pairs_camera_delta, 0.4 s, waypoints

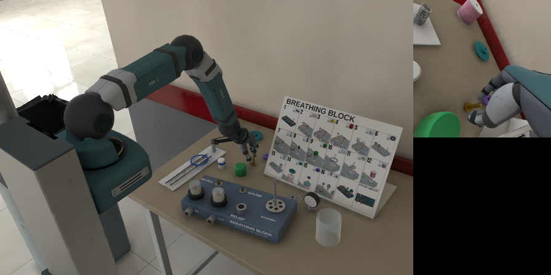R 178 75 1612, 33 84 43, 40 -54 74, 16, tips 15 24 125, 15 67 126, 6 43 75. Base. Camera 996, -12 -83 -54

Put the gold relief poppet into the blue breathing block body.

position x=+0 y=+0 z=+0 rotation rx=+0.0 ry=+0.1 rz=+0.0 grip=-6 thumb thumb_x=+0 thumb_y=+6 thumb_z=-2 index index_x=+0 index_y=-6 index_z=-2 middle middle_x=+0 middle_y=+0 middle_z=-2
